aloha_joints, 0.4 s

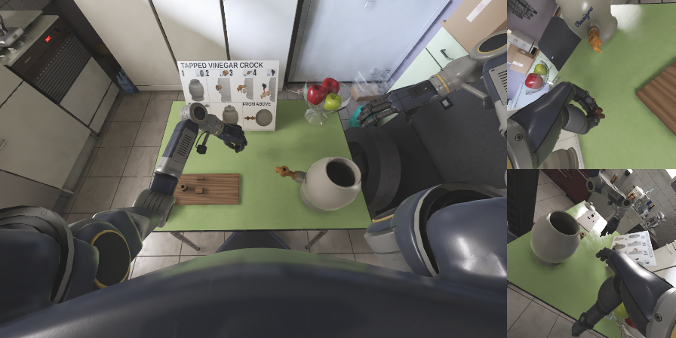R joints 71 86 -83 55 119 -102 -102, 440 -450 262, 0 0 -100, -1 100 0, 96, tips 15 -29 113, 21 123 113, 4 124 114, -12 124 111, -29 119 90. L joints 18 34 -40 75 55 -83 -78, 500 44 84, 17 -2 -98, 12 99 0, 8, tips 15 -35 124, 23 -59 125, 6 -57 125, -9 -40 61, -20 -39 55. Torso joints 612. Base. Camera 96 -5 692, 44 -2 -90, -6 -100 0
[0.320, 0.587, -0.693, 1.310, 0.960, -1.450, -1.365, 0.08, 0.015, -0.035, 0.124, 0.023, -0.059, 0.125, 0.006, -0.057, 0.125, -0.009, -0.040, 0.061, -0.020, -0.039, 0.055, 1.237, 1.503, -1.451, 0.965, 2.084, -1.786, -1.773, 1.00, 0.015, -0.029, 0.113, 0.021, 0.123, 0.113, 0.004, 0.124, 0.114, -0.012, 0.124, 0.111, -0.029, 0.119, 0.090, 0.612, 0.000, 0.000, 0.000]

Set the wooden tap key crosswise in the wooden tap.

[0.321, 0.591, -0.692, 1.318, 0.961, -1.460, -1.357, 0.00, 0.016, -0.045, 0.121, 0.023, -0.055, 0.123, 0.006, -0.052, 0.123, -0.010, -0.041, 0.057, -0.021, -0.040, 0.052, 1.237, 1.503, -1.451, 0.965, 2.084, -1.786, -1.773, 1.00, 0.015, -0.029, 0.113, 0.021, 0.123, 0.113, 0.004, 0.124, 0.114, -0.012, 0.124, 0.111, -0.029, 0.120, 0.089, 0.612, 0.000, 0.000, 0.000]
